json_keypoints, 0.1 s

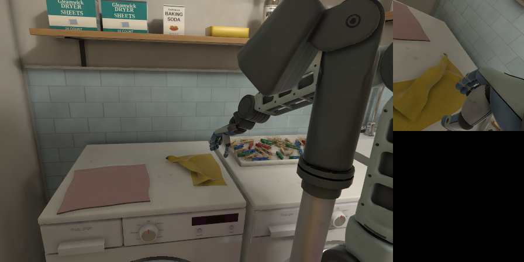R 700 156 947, 4 7 -100, 86 50 7, 51, tips 13 9 105, 18 73 105, 4 72 105, -11 72 102, -23 74 92. Camera -96 398 1294, 93 -18 -31, -18 -98 3
{"arm": {"points": [695.0, 147.5, 1067.0, 669.6, 138.4, 944.9, 730.5, 173.8, 950.0], "thumb": [12.9, 9.0, 104.5], "index": [17.5, 72.8, 105.2], "middle": [3.6, 71.6, 105.0], "ring": [-10.7, 72.5, 102.4], "little": [-22.8, 74.2, 91.6]}}

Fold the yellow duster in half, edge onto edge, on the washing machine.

{"arm": {"points": [696.5, 150.0, 1062.5, 674.5, 139.7, 939.8, 725.8, 187.9, 947.0], "thumb": [12.9, 8.2, 104.4], "index": [17.5, 71.0, 105.1], "middle": [3.6, 71.3, 105.0], "ring": [-10.7, 71.1, 102.4], "little": [-22.7, 73.1, 91.8]}}
